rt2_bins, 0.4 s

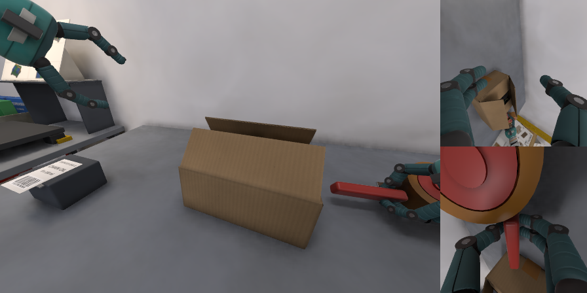R 448 -367 832, 59 8 -80, -80 18 -57, 16, tips 0 -19 145, 12 14 146, -12 14 146. L 547 233 1057, 67 -45 -59, 49 -33 81, 86, tips 0 52 146, 12 -51 147, -12 -51 146. Base. Head 0 26. Camera 200 0 1072, 90 0 -44, 0 -100 0

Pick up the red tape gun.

0 115 131 146 113 58 130 252 128 128 128 128 128 128 128 128 128 128 134 128 128 128 128 80 128 128 128 128 128 128 128 128 128 128 128 128 128 128
